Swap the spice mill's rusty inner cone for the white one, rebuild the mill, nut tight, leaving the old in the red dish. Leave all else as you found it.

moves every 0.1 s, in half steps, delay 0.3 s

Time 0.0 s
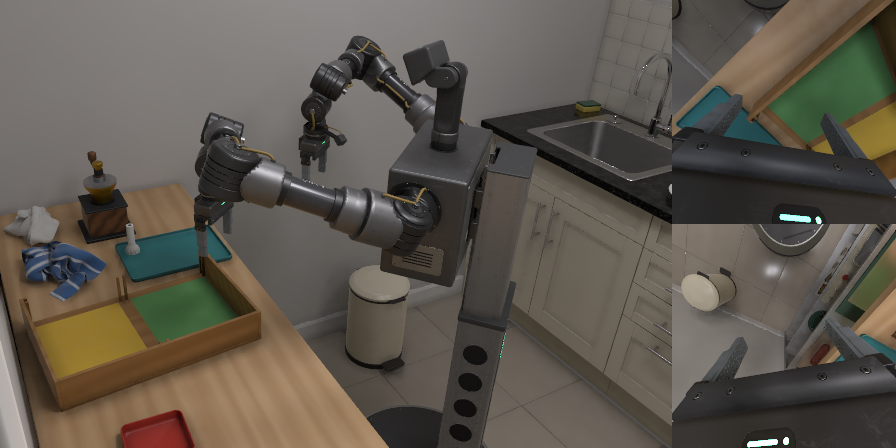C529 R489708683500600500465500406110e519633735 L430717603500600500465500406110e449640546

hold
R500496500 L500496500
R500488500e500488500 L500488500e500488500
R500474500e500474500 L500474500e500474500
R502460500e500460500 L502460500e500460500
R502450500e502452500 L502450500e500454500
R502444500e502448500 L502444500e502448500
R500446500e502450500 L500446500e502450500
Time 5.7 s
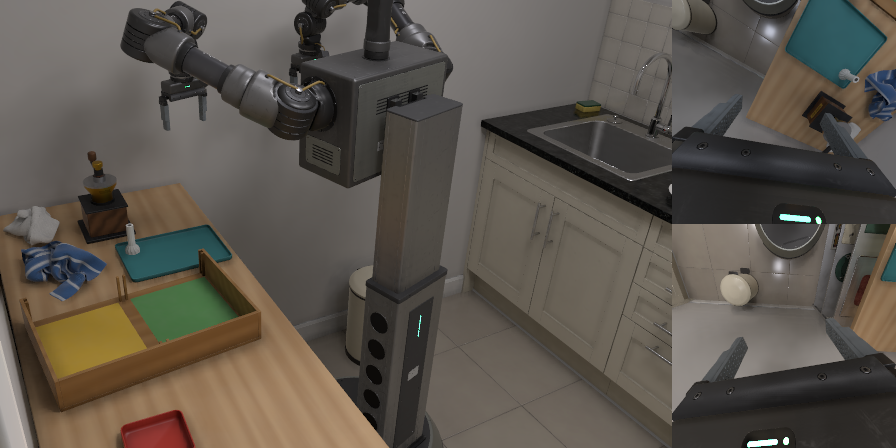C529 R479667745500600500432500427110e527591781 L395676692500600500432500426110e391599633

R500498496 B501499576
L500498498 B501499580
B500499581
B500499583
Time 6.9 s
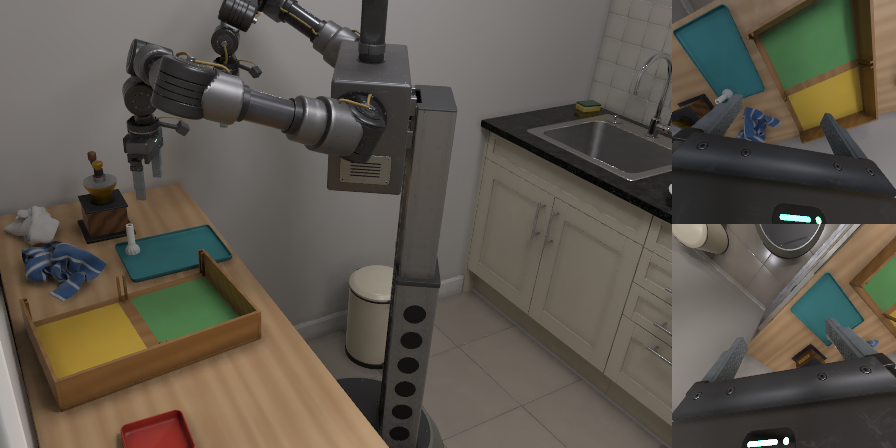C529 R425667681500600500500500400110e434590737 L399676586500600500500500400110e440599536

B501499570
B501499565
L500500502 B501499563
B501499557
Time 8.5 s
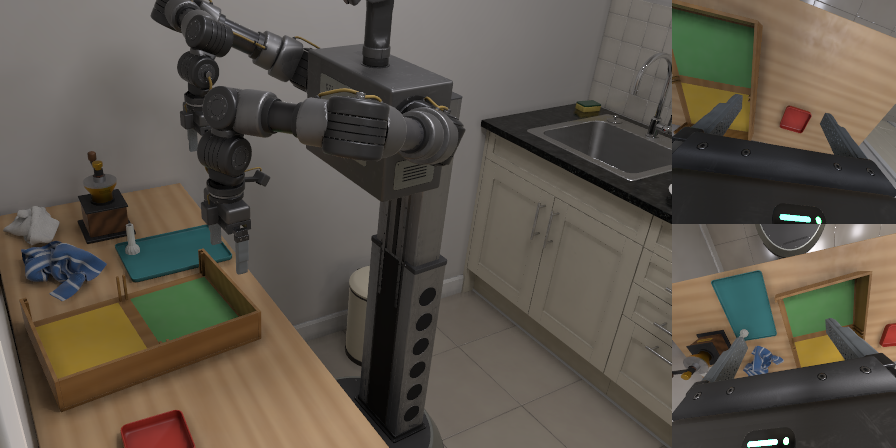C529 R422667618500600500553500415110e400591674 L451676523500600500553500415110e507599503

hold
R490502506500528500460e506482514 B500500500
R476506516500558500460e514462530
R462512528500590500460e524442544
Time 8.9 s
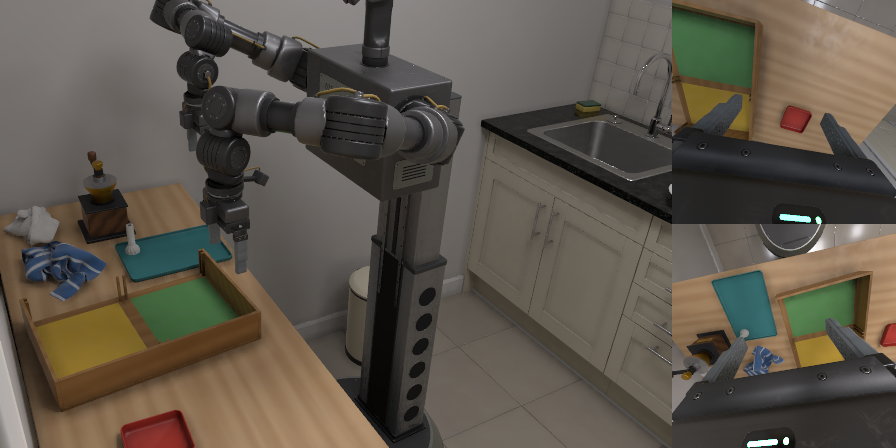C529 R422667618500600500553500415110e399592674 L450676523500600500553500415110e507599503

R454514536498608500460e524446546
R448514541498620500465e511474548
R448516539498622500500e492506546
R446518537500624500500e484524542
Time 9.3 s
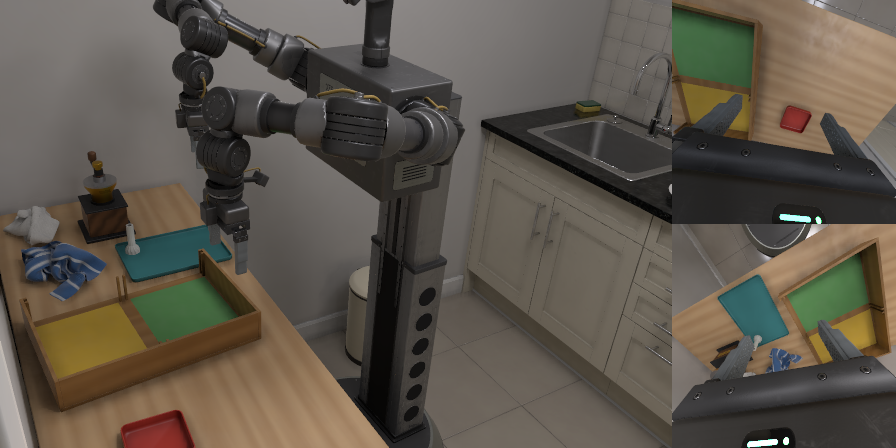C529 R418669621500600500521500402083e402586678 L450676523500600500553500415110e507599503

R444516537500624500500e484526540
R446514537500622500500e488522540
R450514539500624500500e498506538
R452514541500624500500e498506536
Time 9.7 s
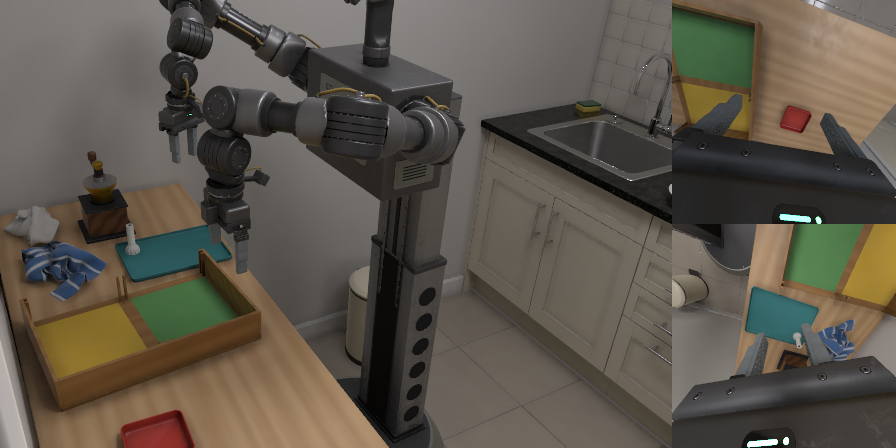C529 R408672628500600500442500419048e402584687 L451676523500600500553500415110e507599503

R452512541500622500500e494514536
R450514539500622500500e490524534
R446518537500624500500e490528530
R444518539500624500500e492528530
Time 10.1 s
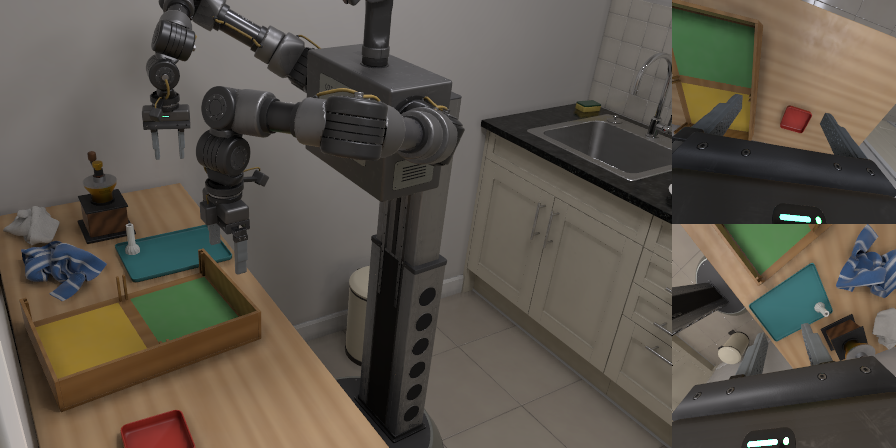C529 R397675636500600500400500491048e400587695 L450676523500600500553500415110e507599503

R448516539500622500500e492526528
R450514539502622500500e498512522
R450514539502622502500e500508518
R450516537500622502500e498514518
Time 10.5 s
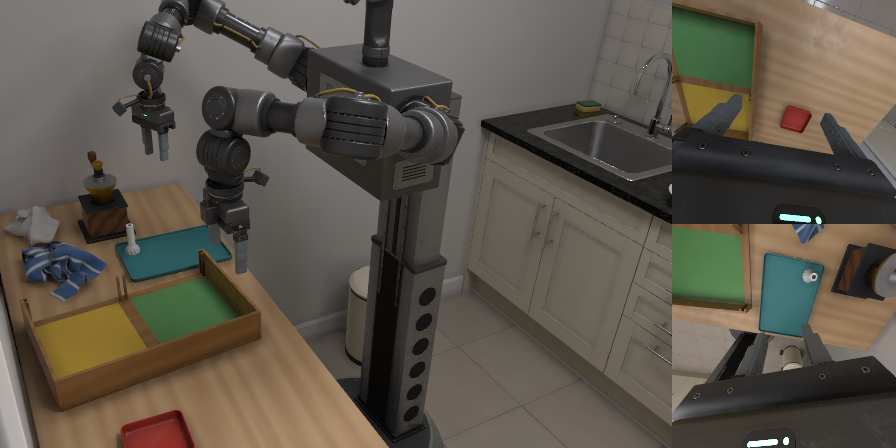C529 R387678643501600499427501569048e398592702 L450676523500600500553500415110e507599503

R448516537500624500500e494522520
R448516539500624500500
R448516537500624500500
R448514537500624500500e494524510
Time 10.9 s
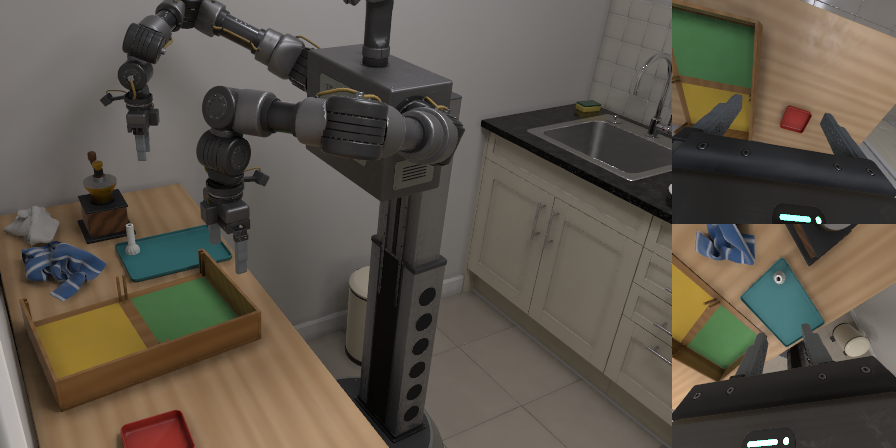C529 R377681651500600500503500600048e398595706 L451676523500600500553500415110e507599503

R448514535500622500500e498508502
R448514535502624500500e496510498
R448514535500622500500e494518502
R448518539500622500500e492528504
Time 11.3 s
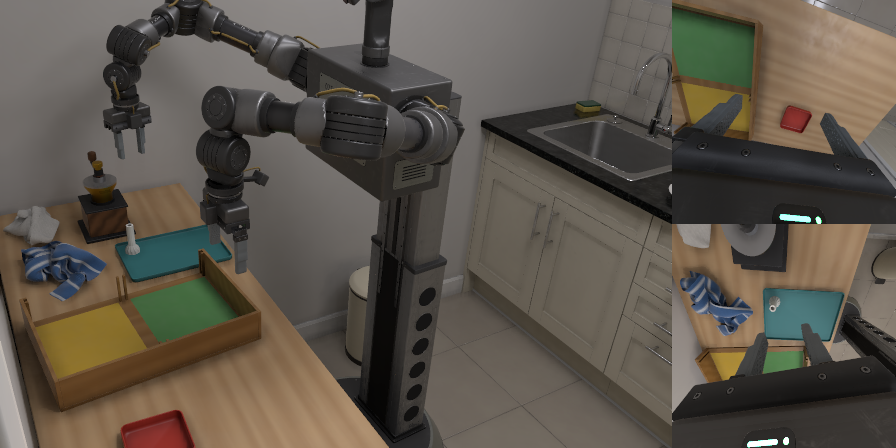C529 R366684658500600499577500564048e396600709 L450676523500600500553500415110e507599503

R446520539500624502500e492530504
R448520539502624500500e492524494
R450516537500622500500e492516488
R450514537500622500500e492518486
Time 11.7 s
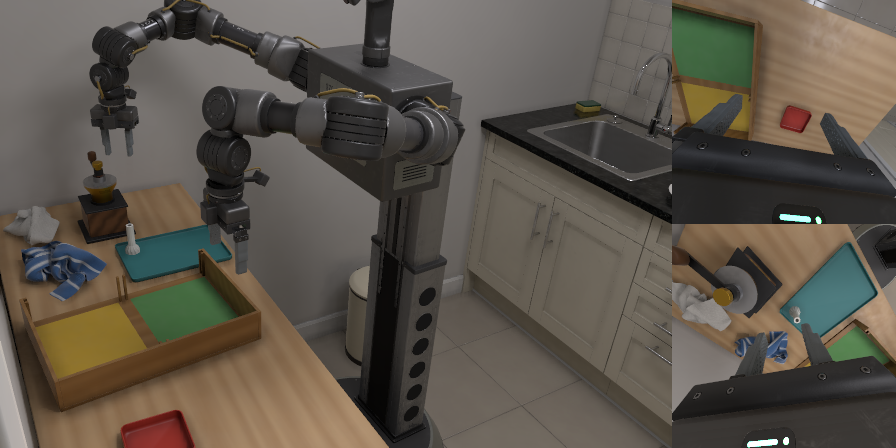C529 R356687665500600499599499485048e395604710 L451676523500600500553500415110e507599503

R448512537500622500500e490526482
R448514539500622500500e488534478
R452518537502616500500e490534474
R464520528502588500500
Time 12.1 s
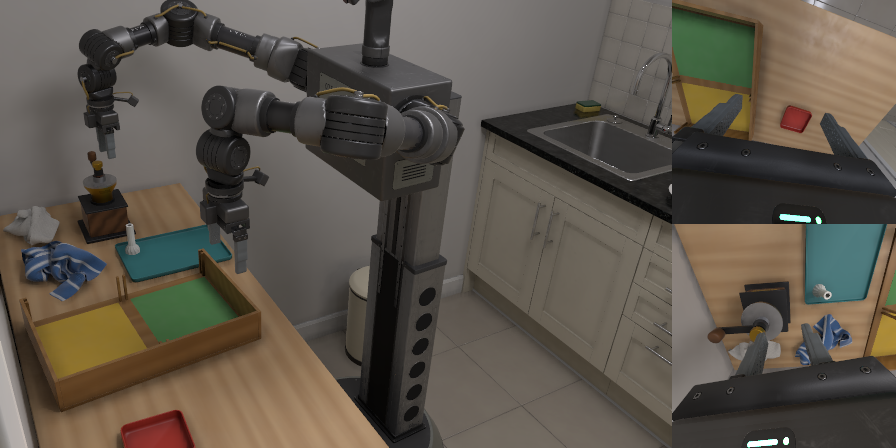C529 R345691673500600499553499415048e394608708 L450676523500600500553500415110e507599503

R478516516500556502500
R490508506500524502500
R498502502
hold
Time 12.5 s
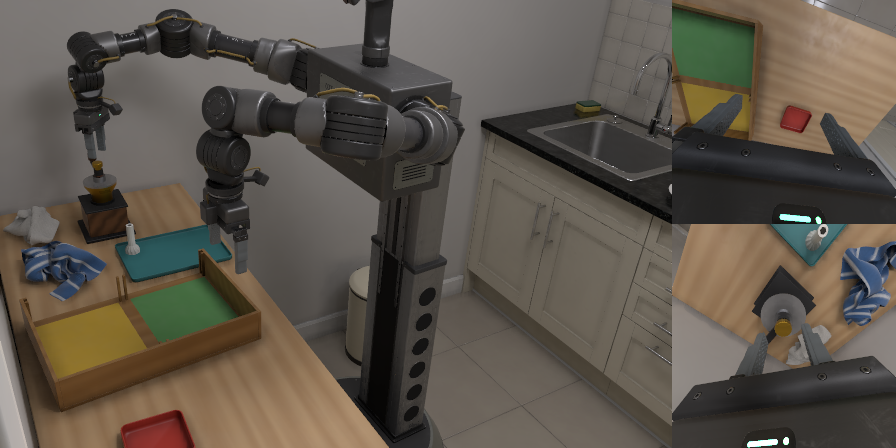C529 R336694680501600500480500402048e391614702 L450676523500600500553500415110e507599503

R502500500500500500500
R500500500
R500506500
R502520498
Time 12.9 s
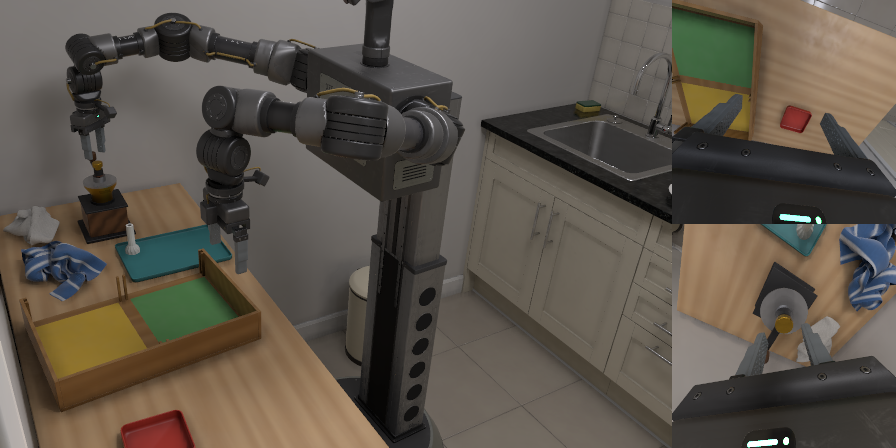C529 R335695680500600500469500405048e391616702 L450676523500600500553500415110e507599503

R504530498
R504534498
R502530498
R502528498
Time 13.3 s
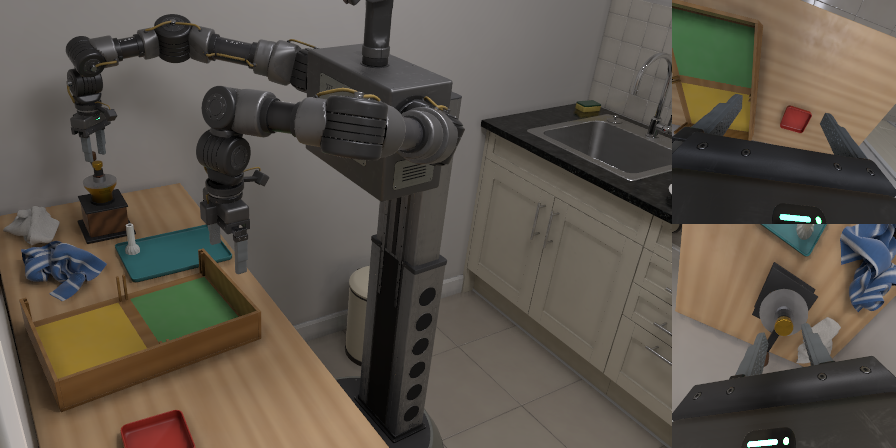C529 R335698680500600500469500405048e391617702 L450676523500600500553500415110e507599503

R500518498500500500460
R500508500500500500460
R502502500500500500460
R502500500500500500460
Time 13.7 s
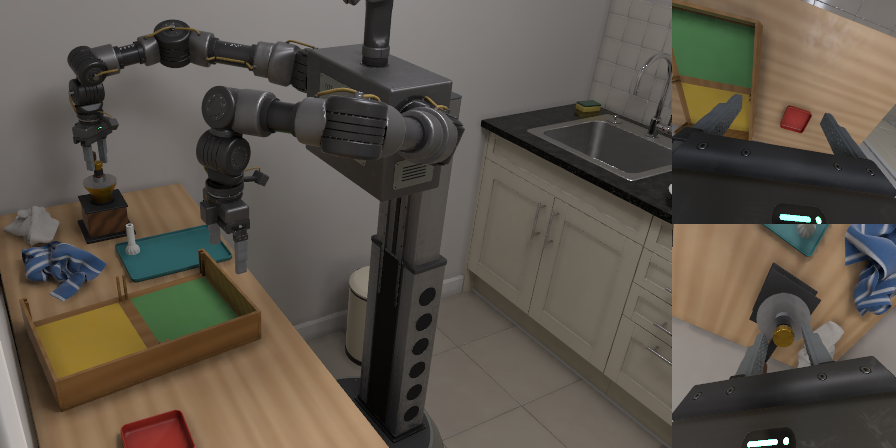C529 R336704680500600500469500405048e391621702 L450676523500600500553500415110e507599503

R500500500500500500470
hold
R500500500500474500500
R500500500500426500500
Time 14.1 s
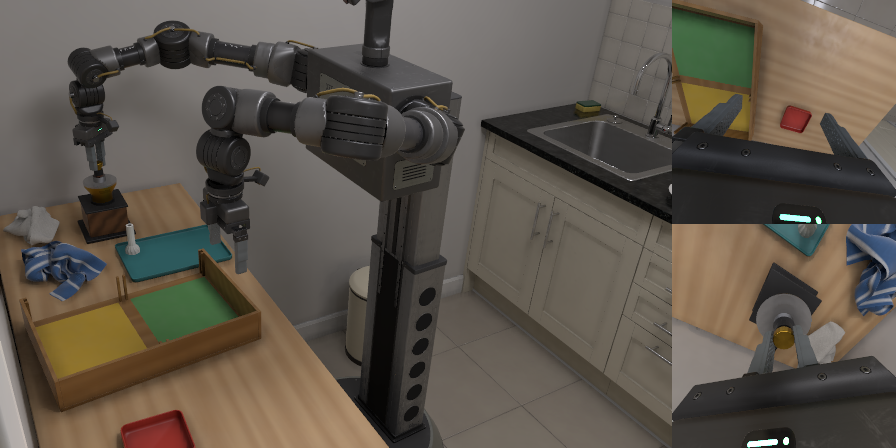C529 R336705680500600500469500405027e390621702 L450676523500600500553500415110e507599503

R500500500500388500500e504476502
R500500500500372502500
R500500500500370500500
R500500500500370500500e500496498
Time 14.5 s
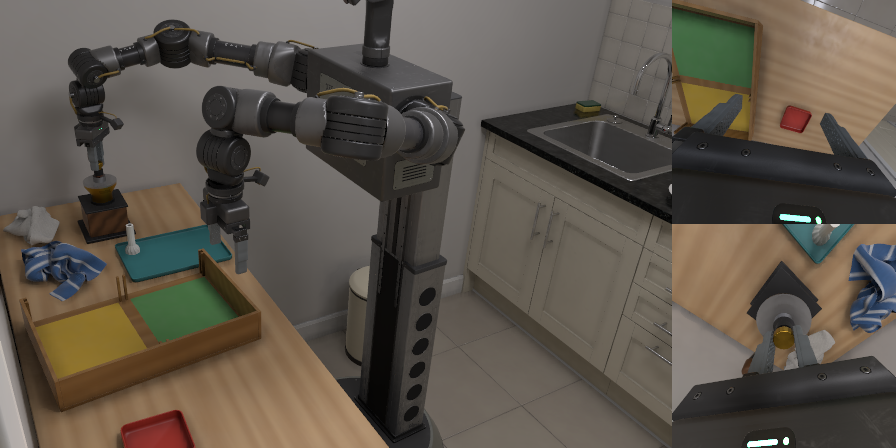C529 R336705680500600500500500400026e391621702 L450676523500600500553500415110e507599503

R500500500500372500500e500504504
R500500500500370500500
R500500500500370500500e500498498
R500500500500370500500e500502502
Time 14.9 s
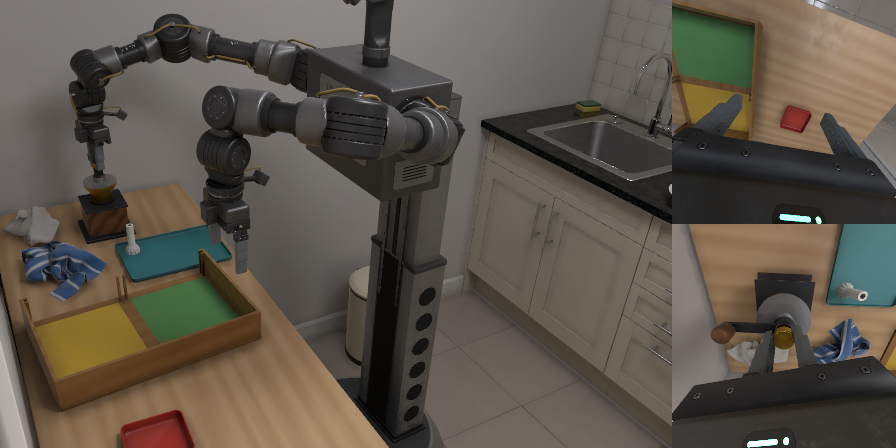C529 R336705680500600500577500437026e391617702 L450676523500600500553500415110e507599503

R500500500500370500500
R500500500500370500500e500500500
R500500498500368500500e500502500
R500500498500370500500e500504502
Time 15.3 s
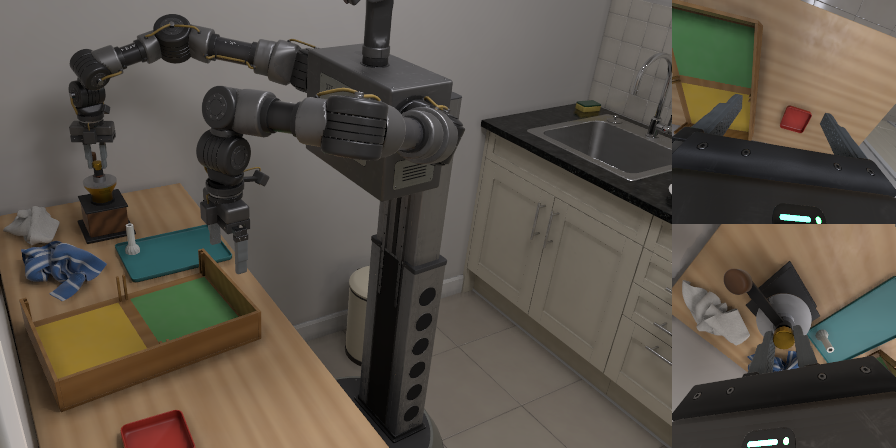C529 R336704680500600500598500520026e391617702 L450676523500600500553500415110e507599503

R500500498500370500500
R500500498500368500500e500504502
R500500500500370500500
R500500500500372500500e500502502
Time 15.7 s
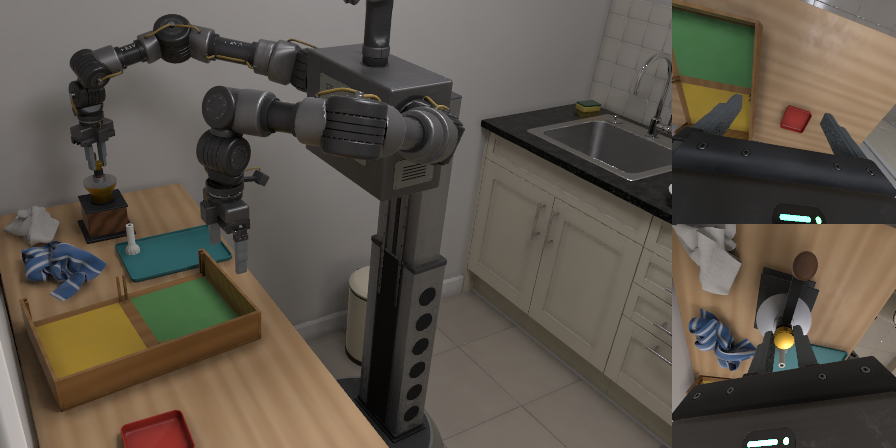C529 R336704680500600500545500589026e391617702 L450676523500600500553500415110e507599503

R500500500500370500500e500502502
R500500498500370500500
R500500498500370500500e500500500
R500500498500368500500
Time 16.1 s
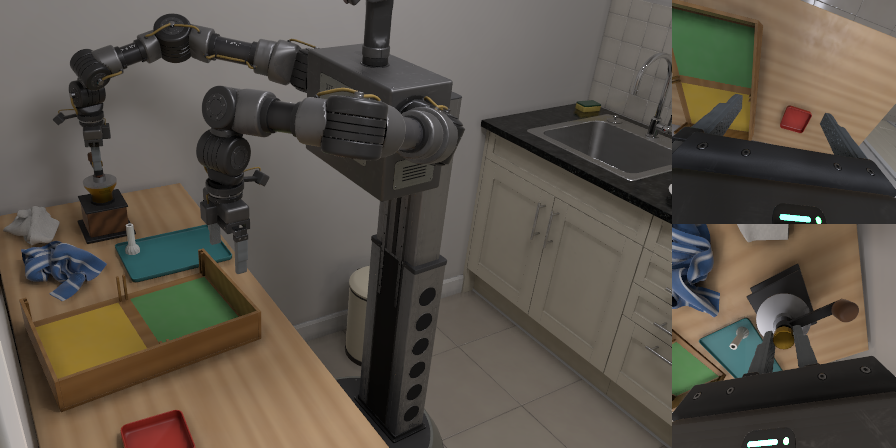C529 R336704680500600500459500591026e391617702 L450676523500600500553500415110e507599503

R500500498500370500500e500504502
R500500498500370500500
R500500498500398500500
R500500498500444500500
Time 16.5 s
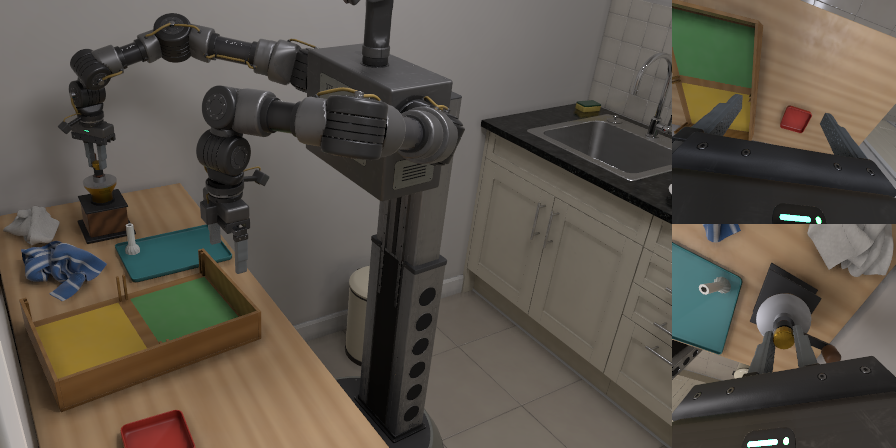C529 R336704680500600500403500525026e391616702 L450676523500600500553500415110e507599503

hold
hold
hold
R500500498500500500515
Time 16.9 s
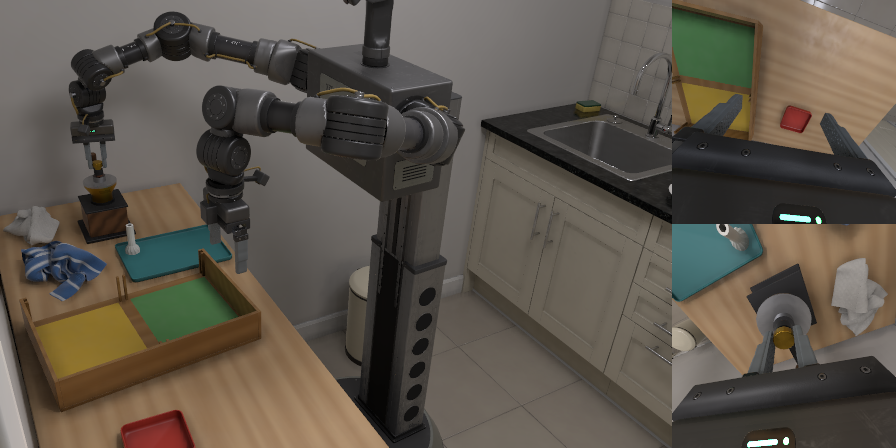C529 R336704680500600500405500468026e391615702 L450676523500600500553500415110e507599503

R500500498500500500512
hold
R500500500
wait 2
R500500502500528500500
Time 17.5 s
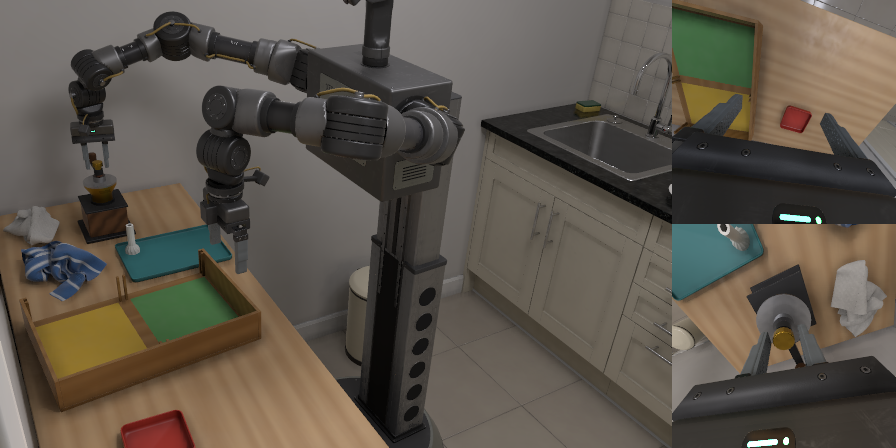C529 R335704679500600500406500467041e391615701 L450676523500600500553500415110e507599503

R500500500500574500500
R500500500500612500500
R500500500500628500500
R500500500500630500500
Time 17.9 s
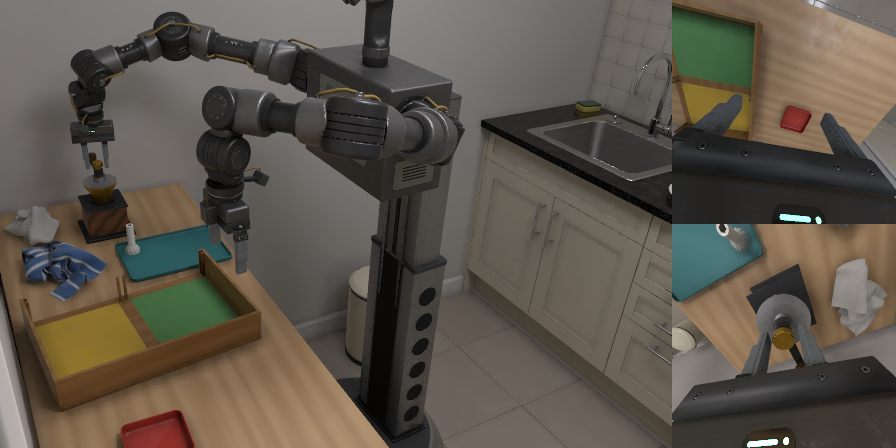C529 R335704680500600500402500479038e391617702 L450676523500600500553500415110e507599503

R500500500500630500500
R502500500500630500500e500506504
R502498500500630500500
R500498500500630500500e500498500
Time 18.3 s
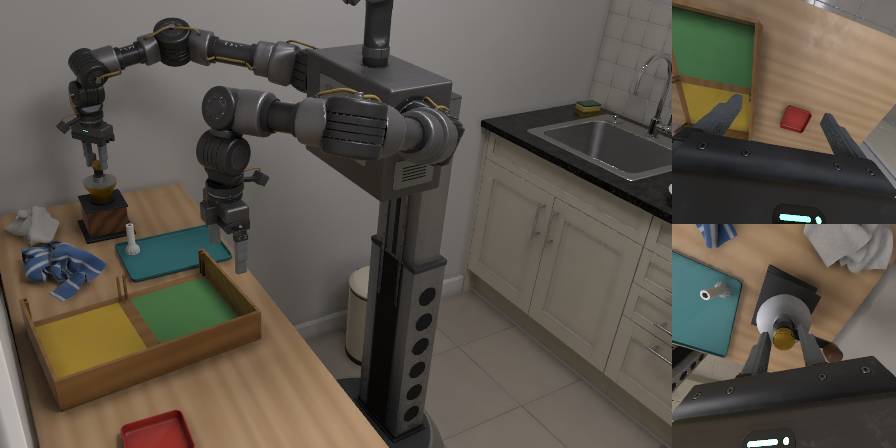C529 R335704680500600500414500551038e391620702 L450676523500600500553500415110e507599503

R500500500500630500500e500498500
R500500500500630500500
R500500500500632500500e500500500
R500500502500632500500e500498498
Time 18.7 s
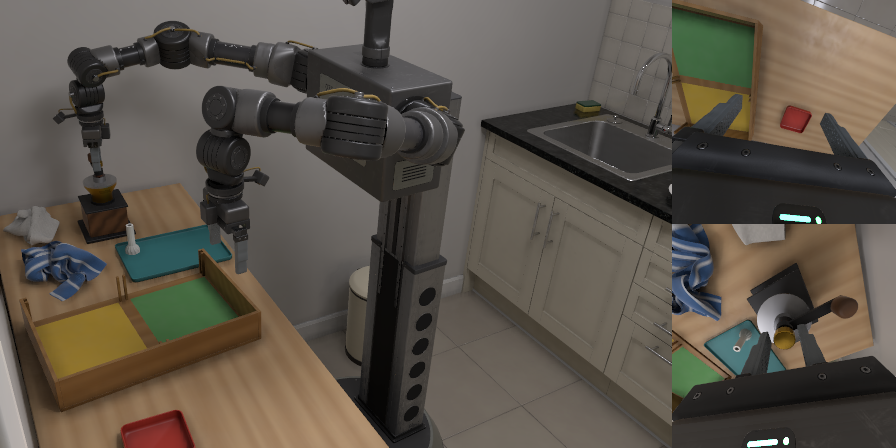C529 R335704680500600500486500599038e390621702 L450676523500600500553500415110e507599503

R500500500500630500500e500498498
R502500500500630500500e500500500
R502500500500630500500e500498500
R500500500500630500500
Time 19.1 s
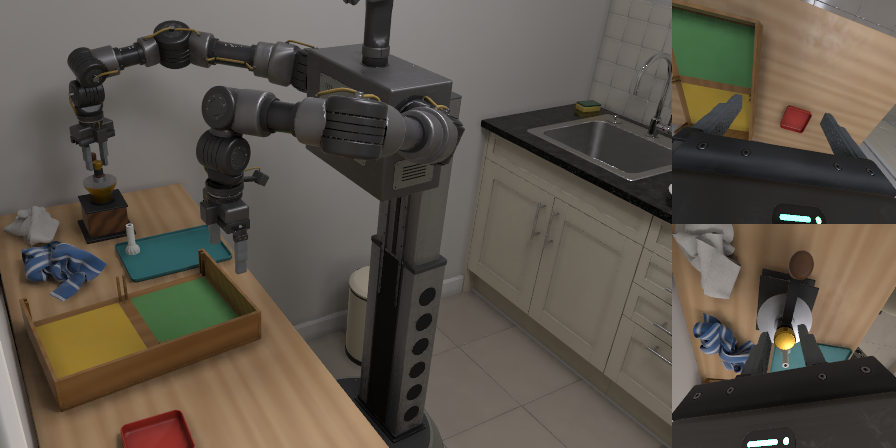C529 R335704680500600500568500573038e390621702 L450676523500600500553500415110e507599503

R500500500500628500500e500500500
R500500500500630500500e500498498
R502498500500628500500e500496498
R502498500500628500500e500502500
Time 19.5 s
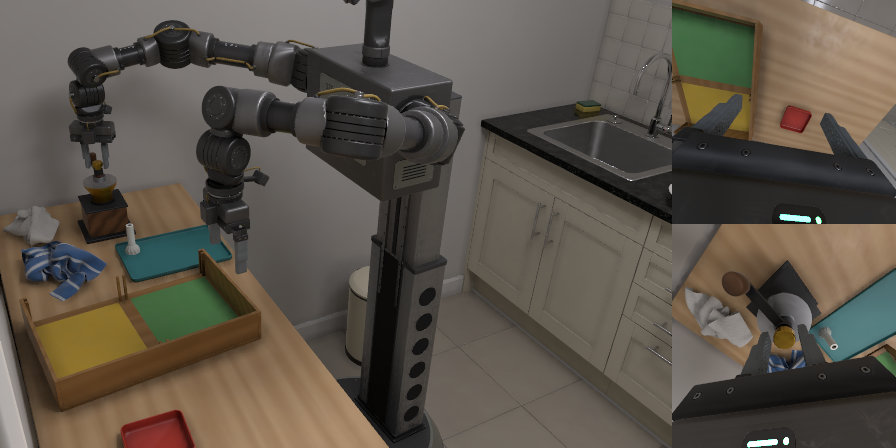C529 R335704680500600500600500492038e390621702 L450676523500600500553500415110e507599503

R502500500500630500500e500500502
R500500500498630500500e500500500
R500498500498630500500e500500500
R502500502500604500462
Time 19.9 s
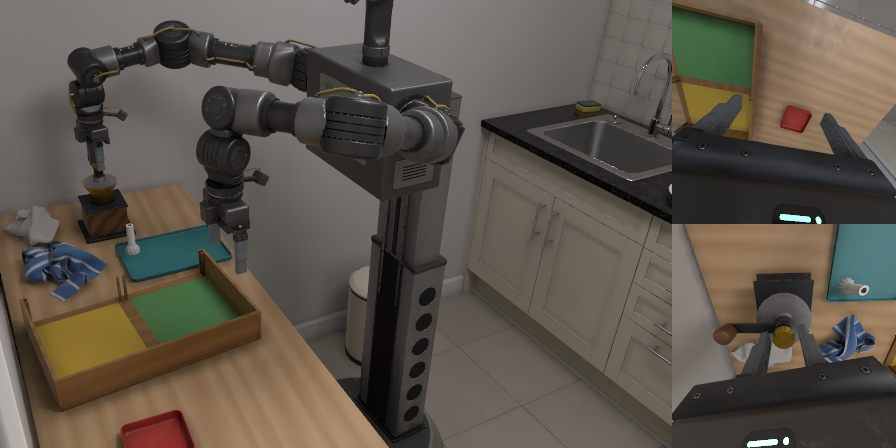C529 R335704680500600500557500418038e390621702 L450676523500600500553500415110e507599503

R502498500500556500500
hold
hold
hold
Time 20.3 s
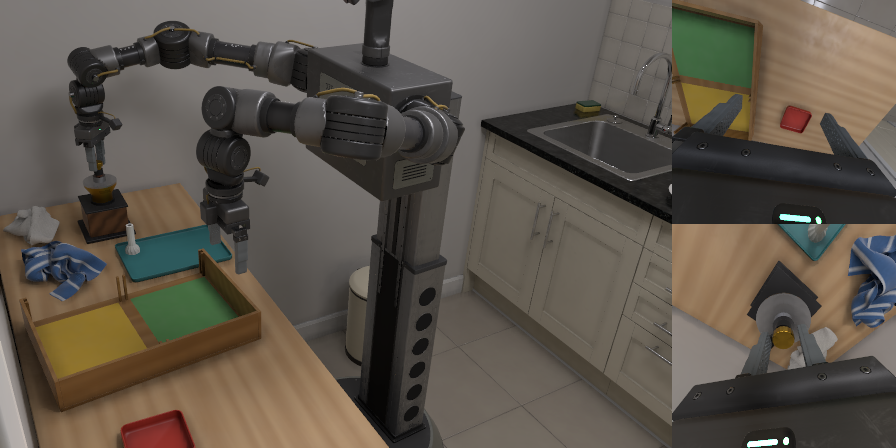C529 R335704680500600500476500403038e390622703 L450676523500600500553500415110e507599503

hold
R500498500500472500500
R498498500500426500500
R498498500500388500500e502480496
R498498500500374500500
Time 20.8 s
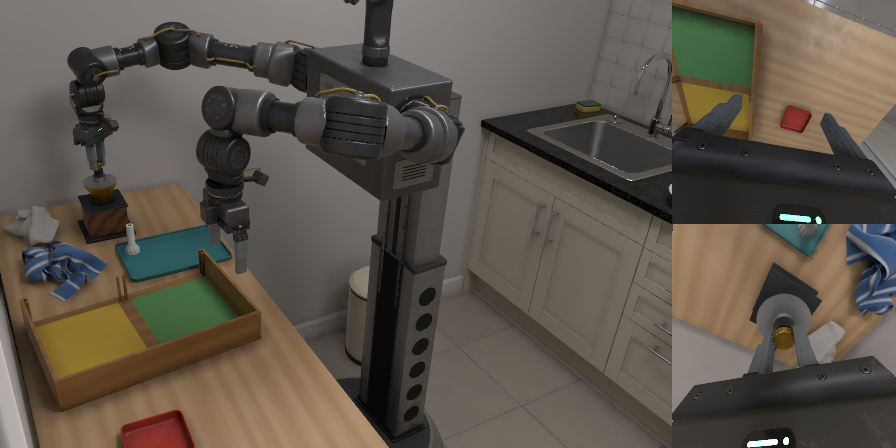C529 R336704680500600500469500405026e390622703 L450676523500600500553500415110e507599503

R498498498500368500500
R500498498500370500500
R500498498500370500500e502492502
R498500498500370500500
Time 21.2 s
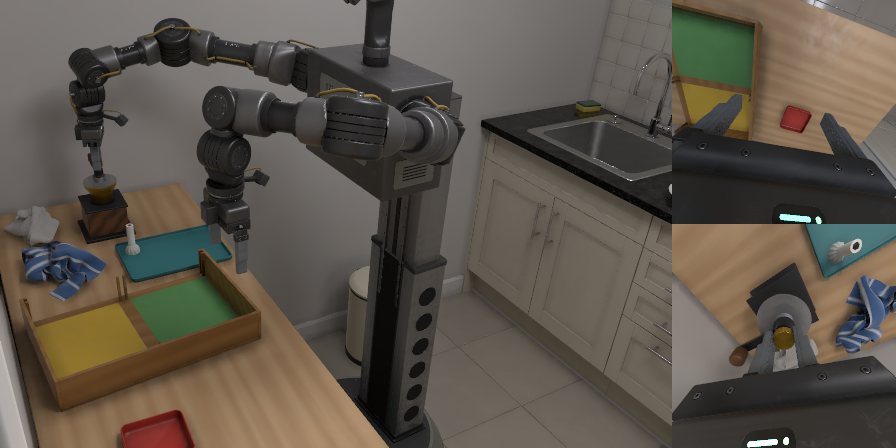C529 R336704680500600500532500405026e391619702 L451676523500600500553500415110e507599503

R498500498500370500500e500500500
R500498498500370500500
R500498498500370500500e500502502
R500498498500370500500
